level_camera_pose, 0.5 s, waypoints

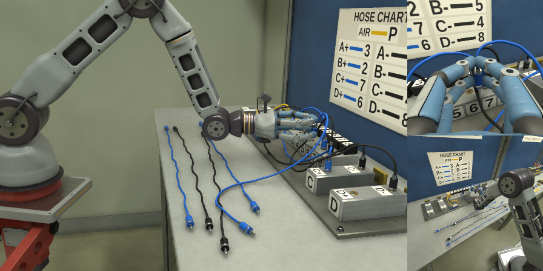R 287 282 936, 99 -1 -10, -10 8 -99, 0, tips 19 -5 147, 18 5 148, -18 18 146, -18 -7 147. Base. Camera 402, 0 32 95, 100 0 0
R572570484599499490490508401000t500500500i500500500m500500500r500500500 B500500500

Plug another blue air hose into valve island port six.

R571571484599499489489508401000t500514493i500479489m500482493r500520490 B499500500
